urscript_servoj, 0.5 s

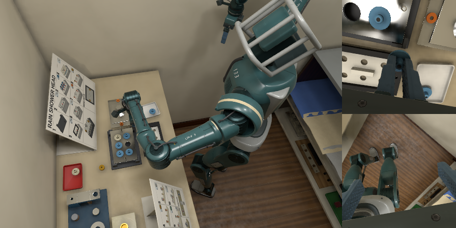R joints 13 143 12 138 146 -70 37, 249 -251 347, 0 0 -100, 0 -100 0, 110. L joints 77 55 -89 97 81 -80 82, 473 283 92, 1 -1 -100, 63 -77 1, 11. Torso joints 461. Base. Camera 90 778 1195, 19 -48 -85, -89 -46 6
servoj([0.2310, 2.4874, 0.2107, 2.4079, 2.5415, -1.2234, 0.6419]) # right
rq_move(0) # right
servoj([1.3383, 0.9548, -1.5601, 1.6889, 1.4125, -1.3951, 1.4333]) # left
rq_move(229) # left
set_torso([0.461])
set_base([0.000, 0.000, 0.0000])

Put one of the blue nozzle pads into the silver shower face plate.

servoj([0.2307, 2.4876, 0.2110, 2.4068, 2.5416, -1.2241, 0.6414]) # right
servoj([1.2944, 1.1454, -1.5452, 1.6501, 1.4363, -1.3483, 1.2208]) # left
rq_move(236) # left
set_base([0.000, 0.000, 0.0001])
